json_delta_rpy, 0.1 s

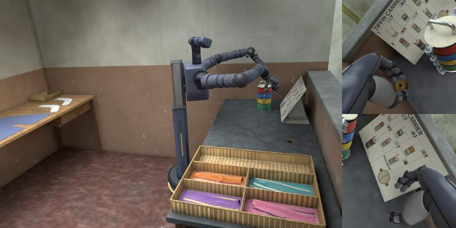R 571 -179 1021, -1 0 -100, 93 37 -1, 47, tips 15 16 124, 24 78 125, 6 78 125, -10 40 66, -22 39 59. L 640 306 1054, -1 0 -100, -76 64 0, 17, tips 16 -29 124, 24 -61 125, 6 -62 125, -10 -43 56, -22 -42 51. Base. Camera -105 -2141 1630, -4 94 -34, 100 1 -8

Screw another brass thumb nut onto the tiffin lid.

{"right": {"position": {"x": -1.6, "y": -16.6, "z": -5.2}, "rotation": {"roll": 0.3, "pitch": -0.1, "yaw": -2.3}, "grip": 0.50}, "left": {"grip": 0.02}}
